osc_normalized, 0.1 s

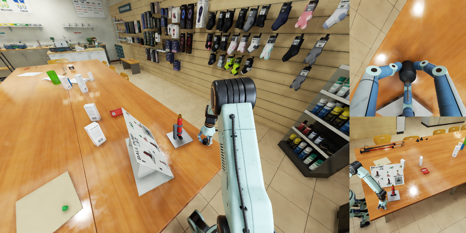R 326 -379 22, 0 0 -100, -12 99 0, 29, tips 0 -23 146, 20 10 146, -20 11 146. Base. Camera 47 153 651, 61 -53 -59, -66 -75 0

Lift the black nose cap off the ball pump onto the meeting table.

[-0.001, 0.000, -0.003, 0.000, 0.000, 0.000, 0.80, 0.000, -0.039, 0.021, 0.053, 0.033, 0.037, -0.056, 0.029, 0.028, 0.000, 0.000, 0.000]
